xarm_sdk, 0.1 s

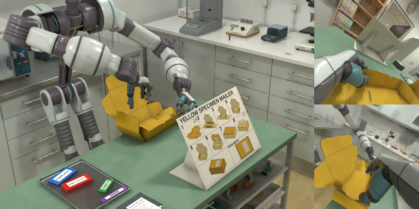R 630 -90 1079, -16 7 -99, -16 98 10, 75, tips 21 11 153, 30 107 155, 6 107 154. L 668 154 922, 13 -91 -39, -99 -16 3, 0, tips 22 -55 151, 29 -76 154, 5 -69 154. Base. Camera 1962 -1329 1905, -63 65 -42, 72 69 -2
right.set_servo_cartesian([629.7, -89.5, 1079.4, 174.4, -8.2, -169.9])
right.set_gripper_position(538)
right.move_thumb(21.3, 11.3, 153.2)
right.move_index(29.9, 107.0, 154.7)
right.move_middle(5.9, 107.0, 154.3)
left.set_servo_cartesian([668.0, 154.2, 921.6, 175.8, -67.3, -77.2])
left.set_gripper_position(0)
left.move_thumb(21.9, -55.3, 150.9)
left.move_index(29.2, -75.6, 153.6)
left.move_middle(5.0, -69.3, 153.8)
base.move(0.0, 0.0, 0.0)

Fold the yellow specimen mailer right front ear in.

right.set_servo_cartesian([627.2, -70.3, 1059.4, 176.5, -8.7, -170.2])
right.set_gripper_position(539)
right.move_thumb(21.3, 10.3, 153.2)
right.move_index(29.9, 106.0, 154.7)
right.move_middle(5.9, 106.6, 154.3)
left.set_servo_cartesian([669.5, 154.2, 922.3, 175.7, -67.2, -76.4])
left.set_gripper_position(4)
left.move_thumb(23.1, -71.2, 144.0)
left.move_index(29.1, -65.5, 150.3)
left.move_middle(5.8, -61.5, 150.1)
base.move(0.1, 0.1, 0.0)
